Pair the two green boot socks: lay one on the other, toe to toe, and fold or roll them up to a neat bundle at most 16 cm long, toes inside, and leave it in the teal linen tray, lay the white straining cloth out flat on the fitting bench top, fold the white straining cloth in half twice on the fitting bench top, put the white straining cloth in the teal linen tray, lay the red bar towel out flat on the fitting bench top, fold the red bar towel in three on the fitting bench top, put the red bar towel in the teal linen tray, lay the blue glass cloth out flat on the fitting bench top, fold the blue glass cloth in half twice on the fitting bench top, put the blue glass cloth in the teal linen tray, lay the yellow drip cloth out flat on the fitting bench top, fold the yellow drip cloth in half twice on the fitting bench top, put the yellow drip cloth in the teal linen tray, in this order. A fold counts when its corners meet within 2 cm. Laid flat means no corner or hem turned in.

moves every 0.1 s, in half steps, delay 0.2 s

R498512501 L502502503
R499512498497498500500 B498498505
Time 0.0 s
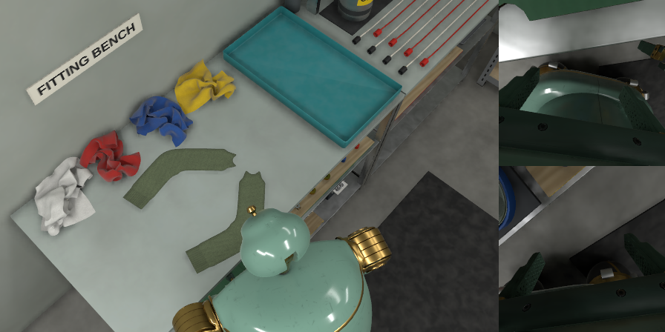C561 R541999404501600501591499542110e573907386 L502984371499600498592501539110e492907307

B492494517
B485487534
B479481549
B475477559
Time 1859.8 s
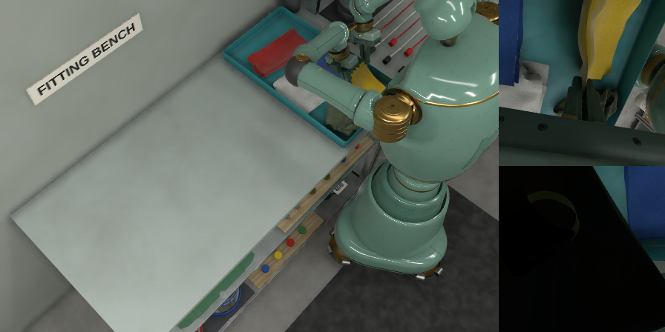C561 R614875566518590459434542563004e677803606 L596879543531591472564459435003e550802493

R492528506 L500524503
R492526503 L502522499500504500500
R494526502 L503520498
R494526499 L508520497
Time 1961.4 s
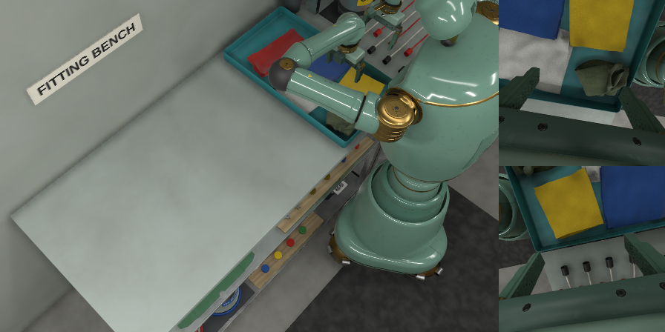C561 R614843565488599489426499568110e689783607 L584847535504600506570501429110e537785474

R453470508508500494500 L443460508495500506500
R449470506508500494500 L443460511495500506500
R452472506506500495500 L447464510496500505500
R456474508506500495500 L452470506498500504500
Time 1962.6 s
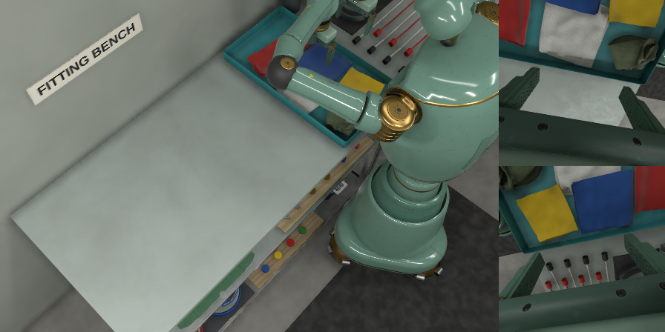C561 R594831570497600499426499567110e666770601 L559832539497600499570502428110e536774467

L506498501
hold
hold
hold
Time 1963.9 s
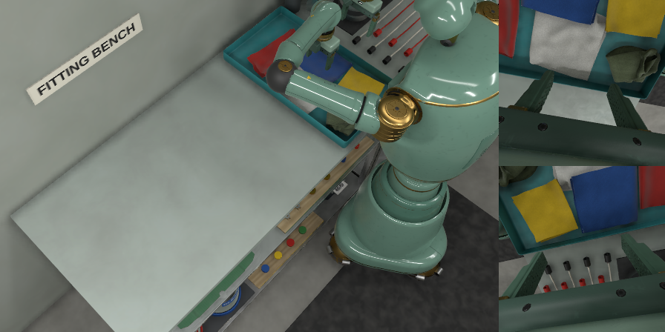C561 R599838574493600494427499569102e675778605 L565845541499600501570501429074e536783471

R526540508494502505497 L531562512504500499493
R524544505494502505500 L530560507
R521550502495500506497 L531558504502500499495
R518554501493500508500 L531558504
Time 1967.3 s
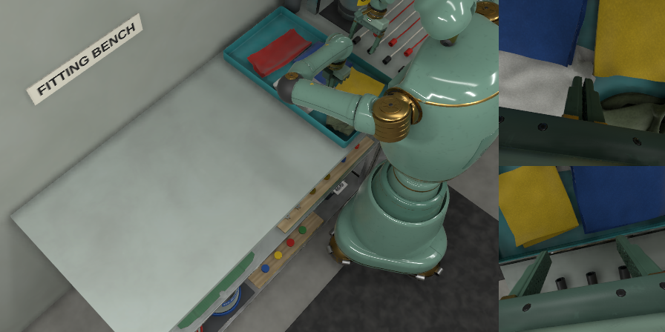C561 R610867580480596480428500569089e696801607 L580885546498600501570502429003e545810483

hold
L503504498
L503508498
L505510496
L505510496
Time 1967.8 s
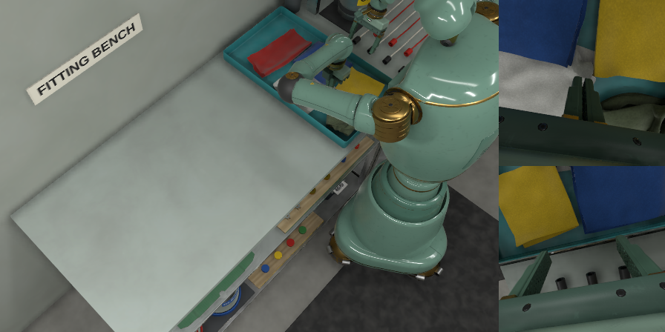C561 R610867580480596480428500569089e696801607 L580885546498600500570502429003e545811483

L503510498
L503510498
L503510498
L505508496
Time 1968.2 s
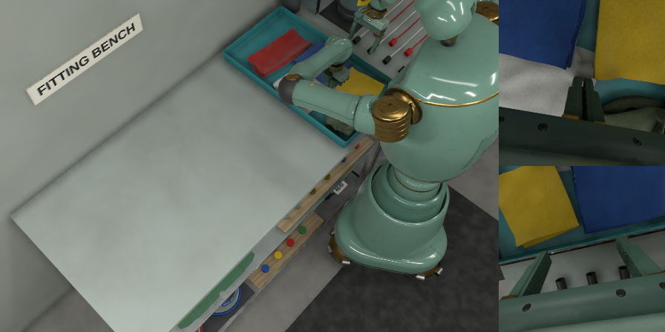C561 R610867580480596480428500569089e696801607 L580888546498600500570502429003e545812483

L505506496
L503506498
L504506499
L504506499
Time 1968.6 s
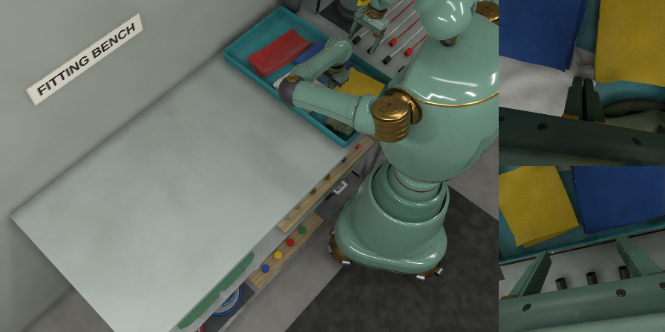C561 R610867580480596480428500569089e696801607 L580889546498600500570501429003e546814483

L504504499
hold
hold
hold
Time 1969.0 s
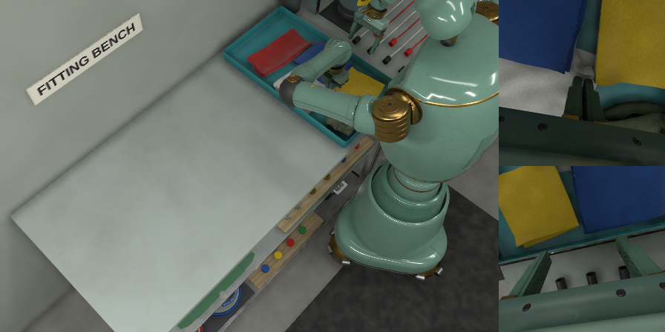C561 R610867580480596480428500569089e696801607 L580891546498600500570502429003e546814483

L503502498
hold
L505502496
L505502496
L503502498
L503502498
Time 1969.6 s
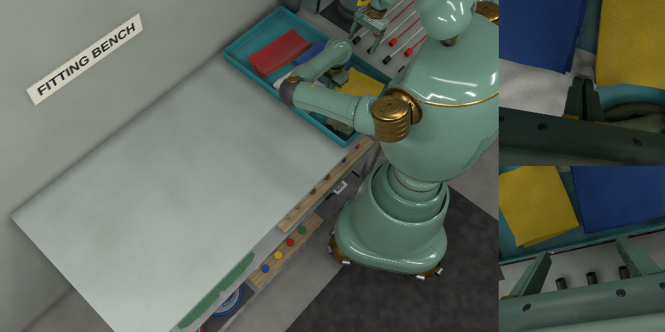C561 R610867580480596480428500569089e696801607 L580891546498600500570502429003e546815483

L503502498
L503504498
hold
hold
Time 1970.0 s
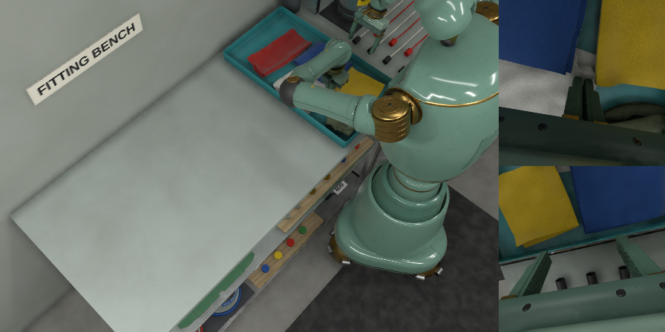C561 R610867580480596480428500569089e696801607 L580891546498600500570502429003e546815483

hold
hold
L503502498
hold
L503504498
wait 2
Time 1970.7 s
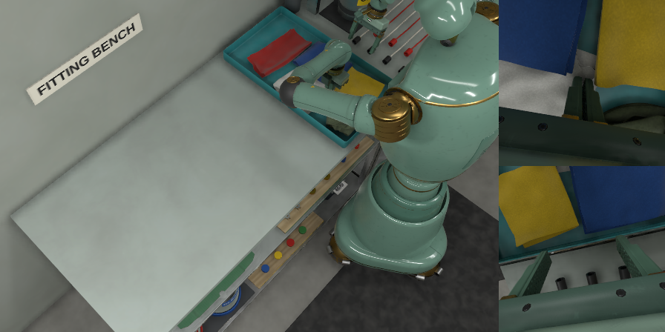C561 R610867580480596480428500569089e696801607 L580892546498600500570502429003e546815483

R503502498500500500500 L503502498
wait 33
L503496498
L504490499
L504484499
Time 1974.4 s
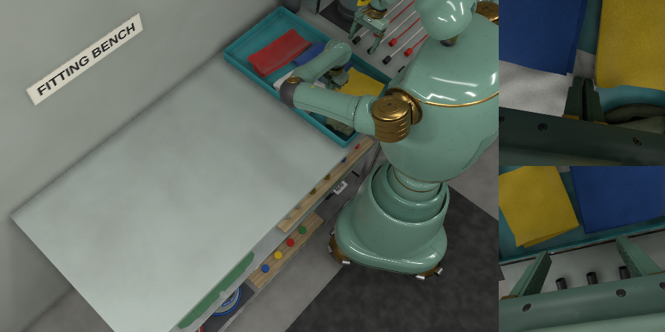C561 R610867580480596480428500569089e696801607 L580892546498600500570502429003e546815483

L503480498500502500507
L503476498
L503474498502500499525
L503472500
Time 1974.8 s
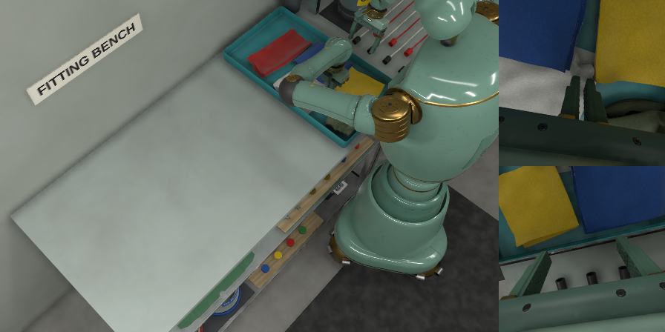C561 R610867580480596479428500569089e696801607 L580888546498600500570501428009e546814483

L503472500503500498518
L503474500505500496500
L503478500503500498509
L504482499502500499500
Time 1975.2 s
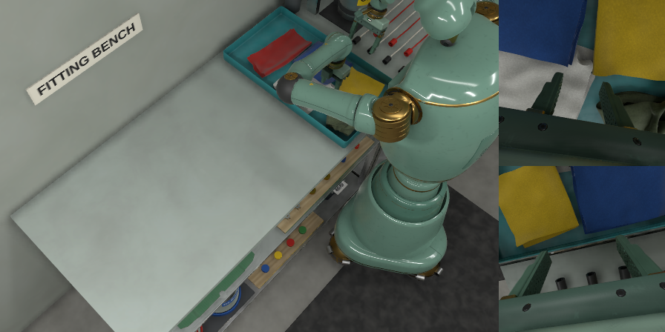C561 R610867580480596479428500569089e696801607 L580882547500600502570502428051e544810482

L503486500502500499500
hold
L503498498
hold
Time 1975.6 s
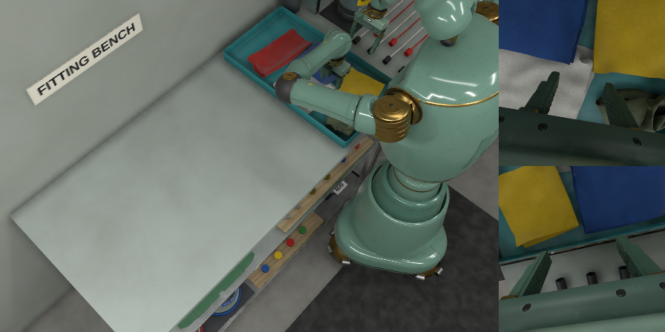C561 R610867580480596479428500569089e696801607 L580879547502600504570502428060e543808481

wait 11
L504504499500500503493
L506506501500500503479
L508510501498500501500
L508514501497500502483
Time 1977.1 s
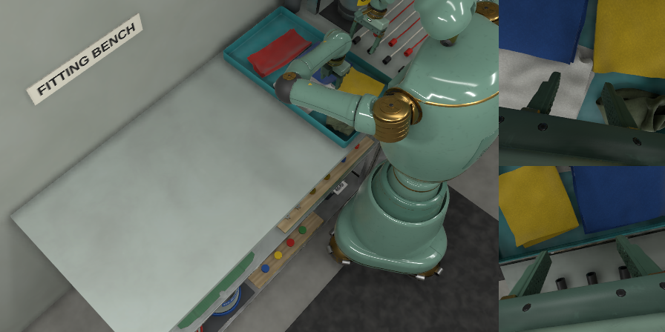C561 R610867580480596480428500569089e696801607 L580879547501600504570502428053e543808481

L508516501498500504500
L508516501498500504487
L507516500498500504500
L507514500498500504492
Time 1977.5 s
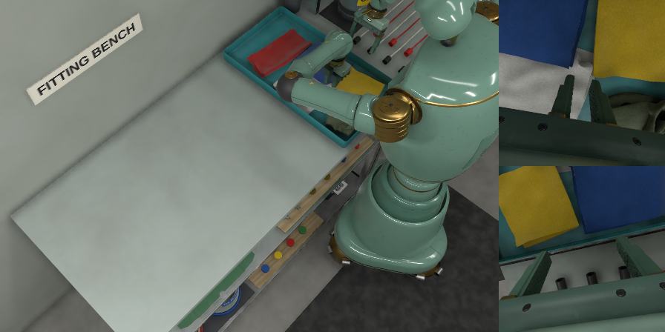C561 R610867580480596480428500569089e696801607 L581882548500600502570502428022e545809483

L506510501
L504506499498500501500
hold
hold
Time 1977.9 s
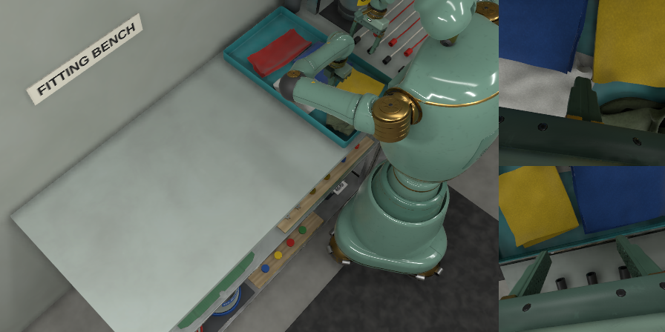C561 R610867580480596480428500569089e696801607 L581885548498600501570502429000e546811485

hold
L506504501
L507510502
L508512501
L507512500
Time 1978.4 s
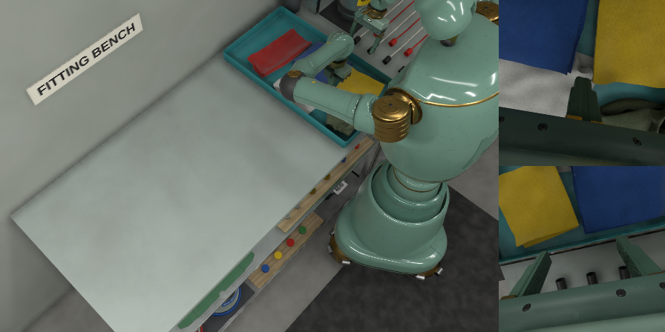C561 R610867580480596480428500569089e696801607 L582885549498600500570502429000e547811485

L506510501
L505510504
L507508502
L507506500
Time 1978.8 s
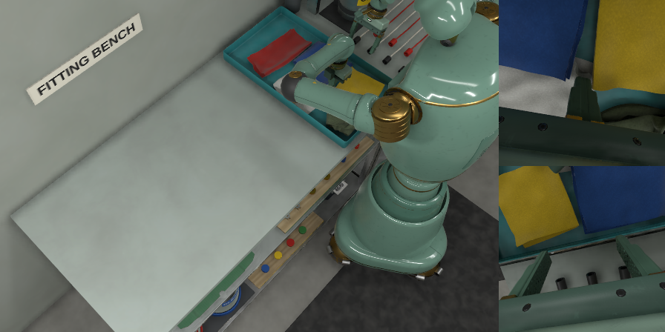C561 R610867580480596480428500569089e696801607 L582888549498600500570501428000e548813486

L507504500
L506504501
L508506501
L508506501
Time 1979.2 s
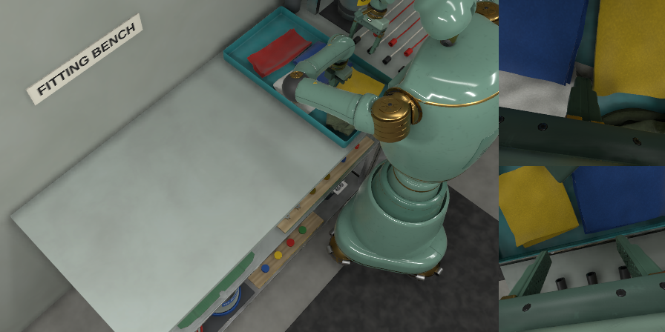C561 R610867580480596480428500569089e696801607 L583890550498600500570501429000e549814487

L507504500
L507502500
L507502500
L506502501
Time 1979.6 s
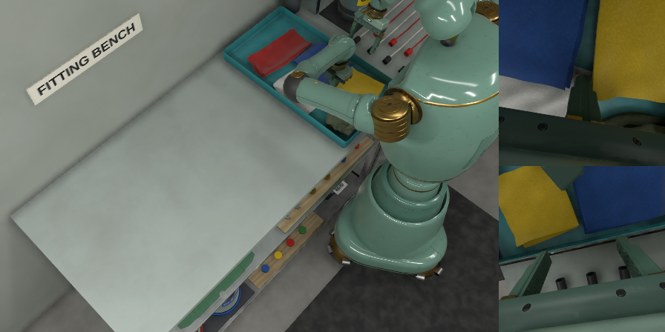C561 R610867580480596479428500569089e696801607 L584891551498600500570501428000e550815488

hold
hold
hold
L503500498
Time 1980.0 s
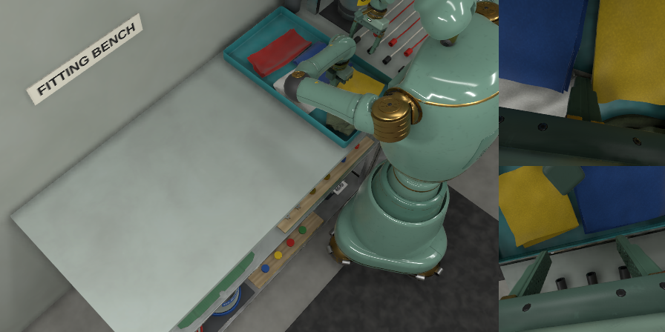C561 R610867580480596479428500569089e696801607 L584891551498600500570501428000e550815488

L503502498
hold
L503504498
hold
L505504496498500501500
hold
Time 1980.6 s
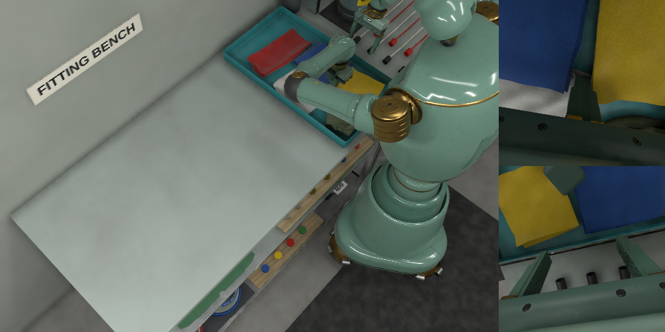C561 R610867580480596480428500569089e696801607 L584892551498600500570502429000e550816488

hold
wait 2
L503502498
hold
hold
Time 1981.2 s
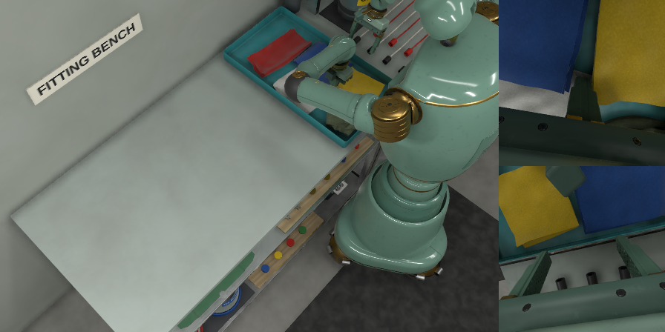C561 R610867580480596479428500569089e696801607 L584892551498600499570501429000e551816488

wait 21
L503498498
L503492498
L503484498501500502500
L503476498501500502514
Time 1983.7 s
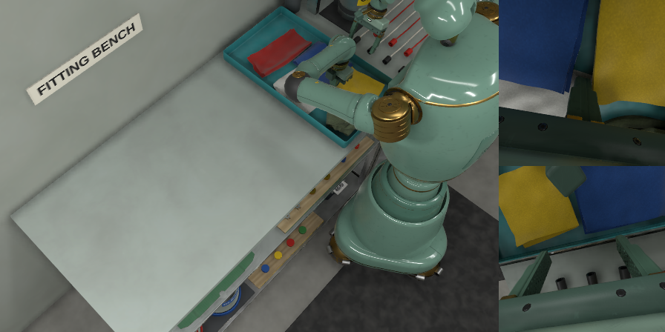C561 R610867580480596479428500569089e696801607 L584892551498600499570501429000e550816488

L504472495502500499508
L504470495502500499518
L502472493502500499500
L502474493503500498536
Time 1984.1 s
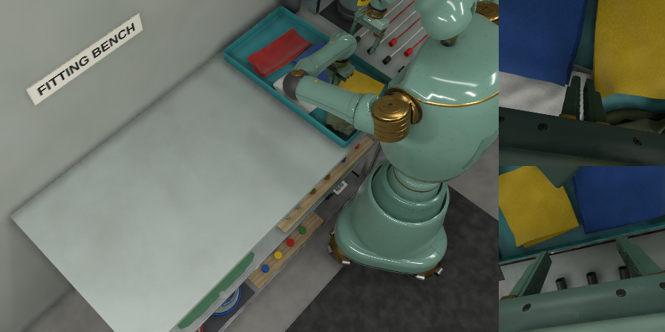C561 R610867580480596479428500569089e696801607 L584887551498600501570502429006e549813488

L498476491503500498500
L496480491503500498509
L497484492503500498500
L496488495
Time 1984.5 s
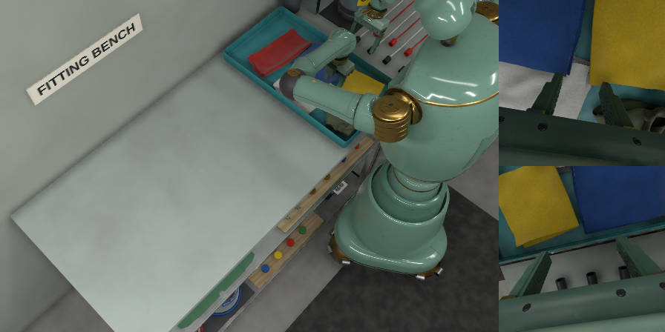C561 R610867580480596479428500569089e696801607 L583881550500600503570502429060e546810486

L499494496
hold
hold
hold
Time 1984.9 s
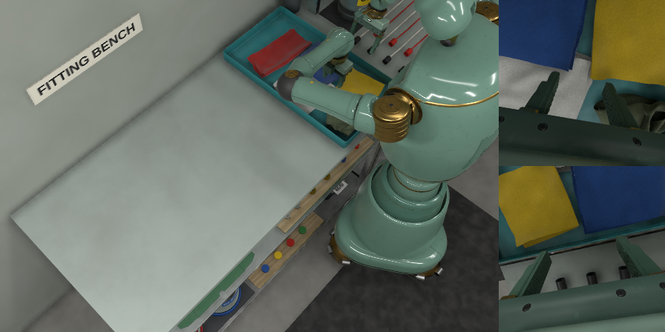C561 R610867580480596479428500569089e696801607 L582879549501600504570502429060e544808484

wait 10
R502492496502500499503 L500490497500500500506
R502482493502500499507 L496478495500500500517
R500472490503500498500 L491466492
R499466488505500496506 L489458488501500502514
R495460486506500495500 L485446486
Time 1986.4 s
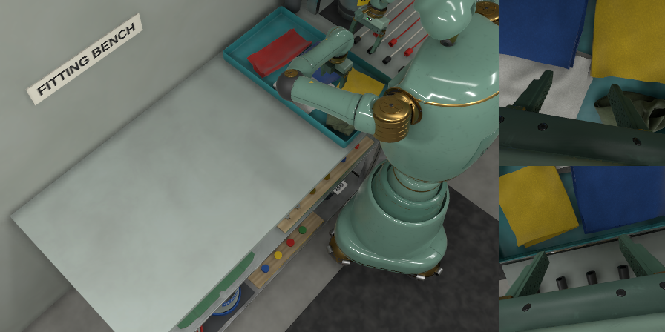C561 R610865580480596480428500569096e696800607 L581877549501600504570502429077e544807483

R492456486506500495506 L480440483500498500515
R492454486505500496500 L478440481
R494456485504500495500e442476499 L480442480498500501504
R494454482505500494500 L482440479
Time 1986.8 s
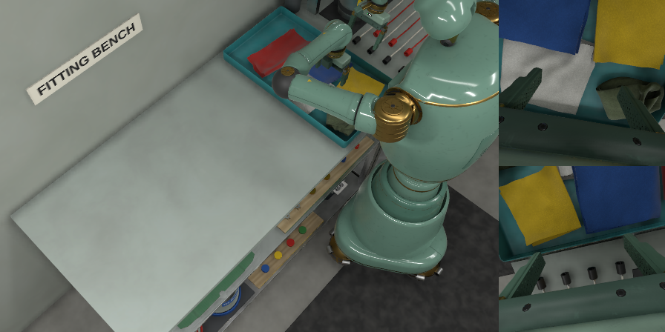C561 R608857578483597484428499569108e692795607 L577866546501600505570502429106e540799479

R494452482508500494500 L483436478
R493454478510500493500 L483436478497500502500
R492456476508500491500 L486438478
R491456474508500491500 L489438476497500502500
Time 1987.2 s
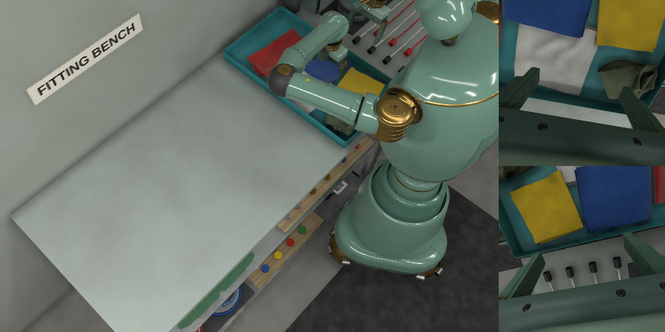C561 R606847575487598488428499569108e686787607 L572853542501600504570502429110e537790473

R490458473508500491500 L490440473497500502500
R488462474507500492500 L492446473497500502500
R488468477507500492500 L494454475497500502500
R491476482506500495500 L497464480497500502500
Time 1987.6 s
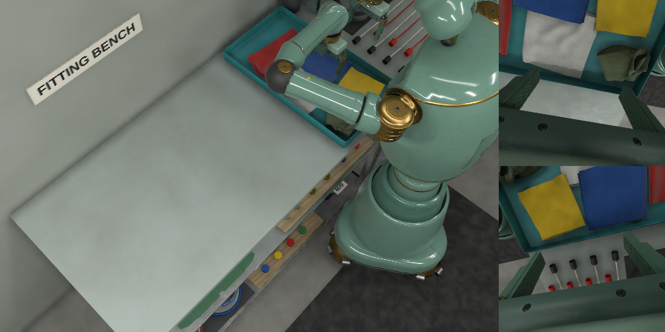C561 R604838571493600494428499569108e678777605 L569840536499600502570502429110e535779468

R495484484503500498500 L499474486
R499490488502500499500 L502486493
hold
hold
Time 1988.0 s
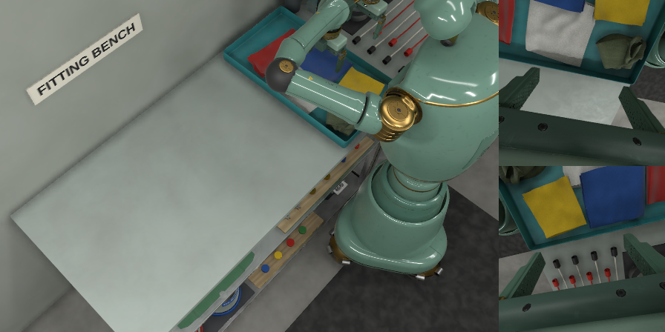C561 R602832567497600498428499569108e671771602 L567832532498600500570502429110e535773464

hold
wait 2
R501498494
L506496501
hold
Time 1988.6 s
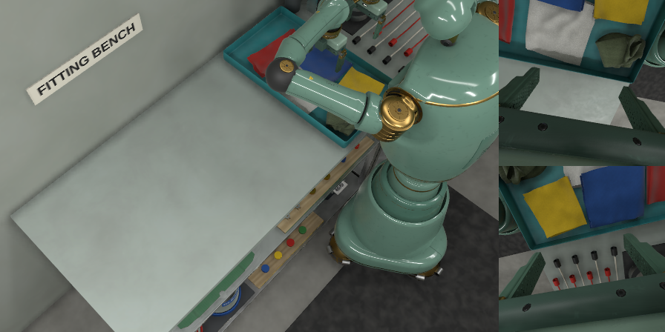C561 R602832567498600499428499569108e671770602 L566831532498600500570501429110e535773464

hold
hold
hold
hold
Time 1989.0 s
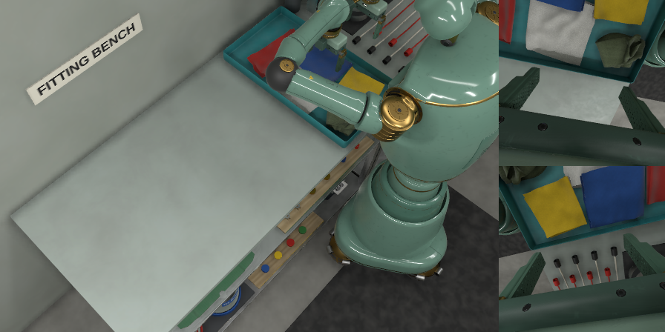C561 R602832567498600499428499569108e671770602 L567831532498600500570501429110e535773464

hold
hold
hold
hold
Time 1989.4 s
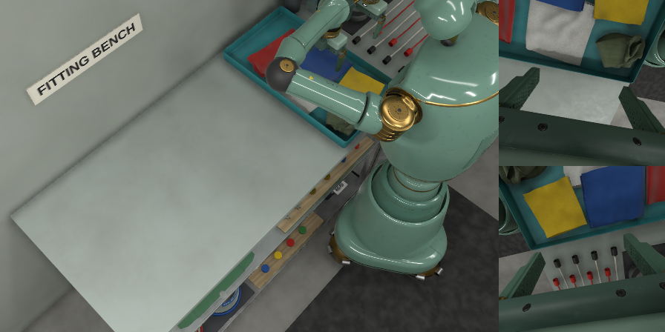C561 R602832567498600499428499569108e671770602 L567831532498600500570501429110e535773464

hold
hold
hold
hold
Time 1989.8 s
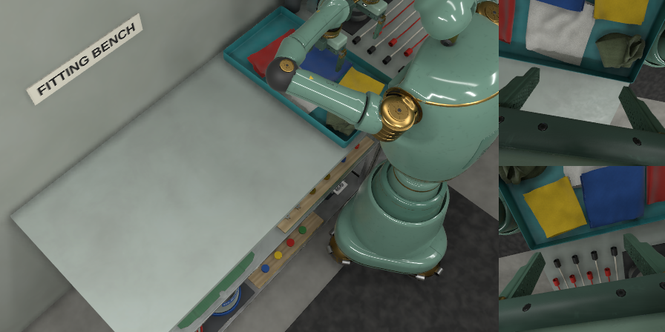C561 R602832567498600499428499569108e671770602 L567831532498600500570501429110e535773464

done
